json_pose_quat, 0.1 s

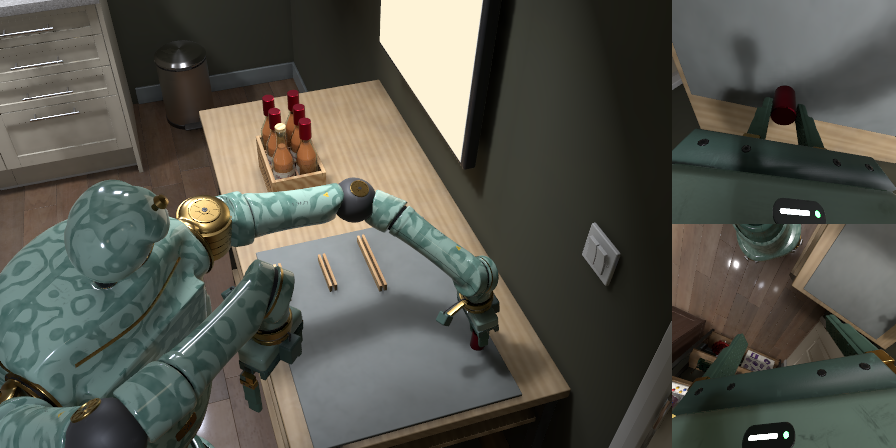R 346 45 1180, 0 0 -100, 0 100 0, 110. L 554 521 870, 12 12 -98, -72 70 0, 33. Base. Camera 763 -486 2161, -35 63 -69, 88 48 -1
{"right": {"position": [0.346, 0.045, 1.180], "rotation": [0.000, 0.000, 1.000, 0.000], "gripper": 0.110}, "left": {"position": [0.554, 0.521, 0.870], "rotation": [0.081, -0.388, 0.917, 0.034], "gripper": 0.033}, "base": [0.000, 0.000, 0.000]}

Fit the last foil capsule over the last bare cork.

{"left": {"position": [0.555, 0.521, 0.870], "gripper": 0.001}, "base": [0.000, 0.000, -0.001]}
